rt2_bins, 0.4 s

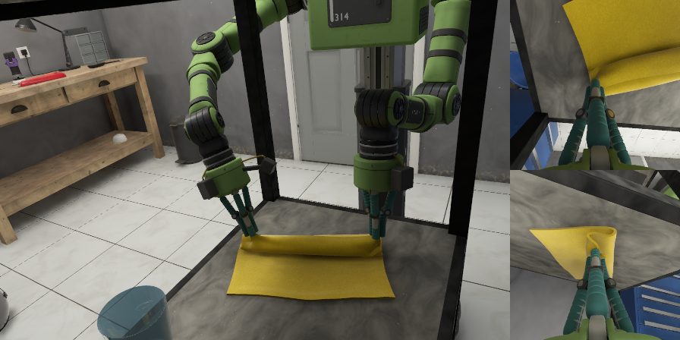R 585 -88 752, 10 38 -92, -66 -67 -34, 6. L 508 146 754, 16 3 -99, 55 -84 7, 4. Camera 1084 297 1172, -74 -52 -42, -52 84 -14

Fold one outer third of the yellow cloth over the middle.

0 127 128 121 127 129 128 255 127 128 120 128 134 129 255
